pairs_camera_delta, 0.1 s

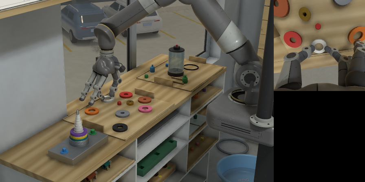R -128 12 1938, -2 92 39, -71 26 -65, 31, tips 0 -27 176, 30 112 167, 0 27 179, -30 112 167. Base. Camera 812, 1 -92 -39

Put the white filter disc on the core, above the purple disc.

position x=+2 y=-7 z=-5 rotation rx=+0.0 ry=+0.3 rz=+0.1 grip=-15 thumb thumb_x=+0 thumb_y=+10 thumb_z=-4 index index_x=+0 index_y=-8 index_z=+5 middle middle_x=+0 middle_y=-17 middle_z=-6 ring ring_x=+0 ring_y=-6 ring_z=+4 | base forward=+0 left=+0 turn_left=+0.0
